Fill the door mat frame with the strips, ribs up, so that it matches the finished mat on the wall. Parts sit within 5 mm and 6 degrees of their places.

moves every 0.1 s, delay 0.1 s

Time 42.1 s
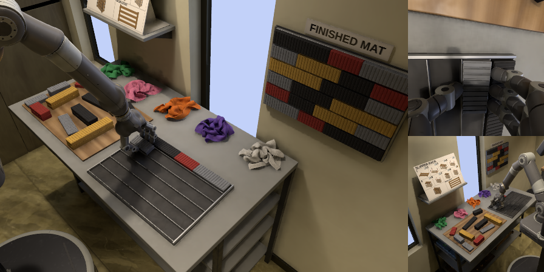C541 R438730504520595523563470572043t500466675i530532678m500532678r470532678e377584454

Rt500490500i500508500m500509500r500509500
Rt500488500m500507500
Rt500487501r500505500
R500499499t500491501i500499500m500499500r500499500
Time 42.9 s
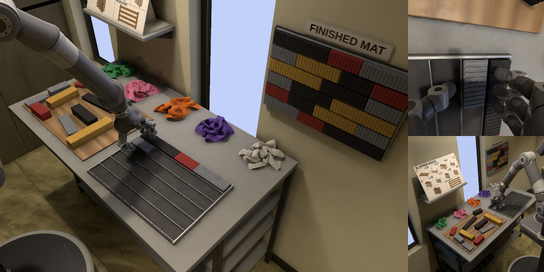C541 R437725504521595522565470570061t500454676i530538678m500538678r470538678e374582454

R475472520498513501500t500505500e464483516
R465480529498515502500t500504500e465488519
R460490532498516502500e470493521
R459497533498517502500e475497522
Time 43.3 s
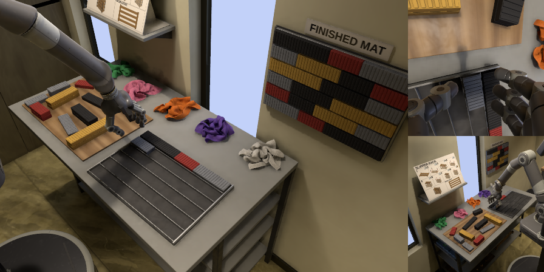C541 R425715514522596516578473556056t500459676i530538678m500538678r470538678e360575460

R459499534498517502500e476500524
R458499534499516502500
R459500532499516502500
R459501531499516502500
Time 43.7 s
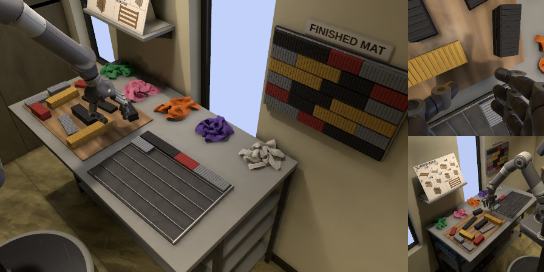C541 R407714528522597509591476535056t500459676i530538678m500538678r470538678e348574470

R459501531499516502500
R459500532499516503500
R460499531500516503500
R460500531500516502500
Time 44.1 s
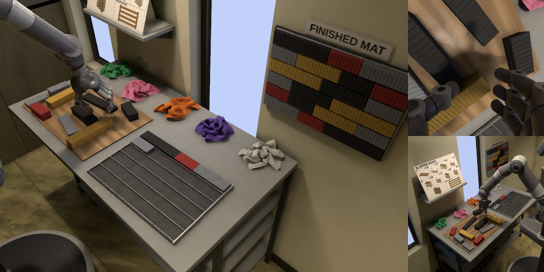C541 R389714543520598502597480511055t500459676i530538678m500538678r470538678e337577480

R458500532500516502500
R457500532500516503500
R458499531500516503500
R459500531500516503500
